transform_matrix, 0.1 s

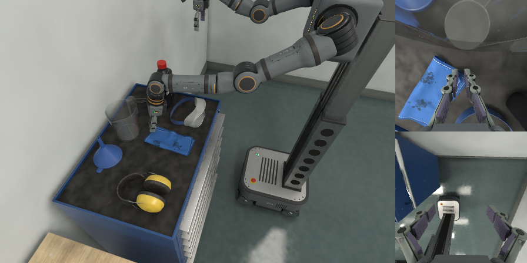R 641 -216 1141, 0 0 -100, 0 -100 0, 106. L 674 407 986, 18 15 -97, 51 -86 -3, 13. Camera 284 1013 1789, 18 -61 -77, -96 -29 0
right matrix: 1.000 -0.001 -0.002 0.641 -0.001 -1.000 0.000 -0.216 -0.002 0.000 -1.000 1.141; gripper: 0.106
left matrix: 0.839 0.513 0.180 0.674 0.493 -0.858 0.147 0.407 0.230 -0.034 -0.973 0.986; gripper: 0.013

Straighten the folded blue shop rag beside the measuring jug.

right matrix: 1.000 -0.001 -0.002 0.641 -0.001 -1.000 -0.001 -0.216 -0.002 0.001 -1.000 1.141
left matrix: 0.831 0.503 0.239 0.680 0.493 -0.864 0.102 0.396 0.257 0.033 -0.966 0.984
